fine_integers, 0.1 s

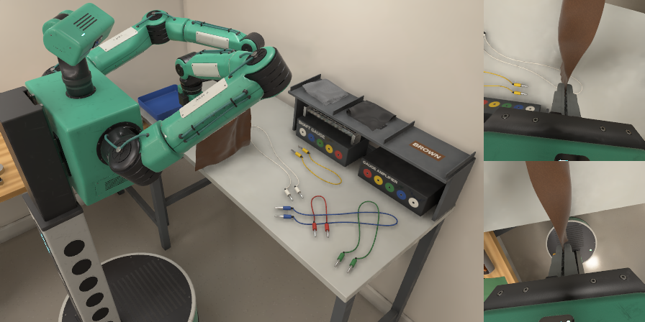R 390 -37 1081, 2 4 -100, -1 -100 -4, 2. L 627 -41 1077, -5 3 -100, -1 100 3, 2. Base. Camera -242 -1069 1891, 49 60 -64, 77 -63 0
39042,-3749,108089,-30992,207,-348,161,62747,-4053,107657,91,-30939,-433,178,0,0,0

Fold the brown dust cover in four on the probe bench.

39104,-5291,108712,-31110,206,-353,32,62753,-5678,108356,87,-30942,-252,0,0,13,-2
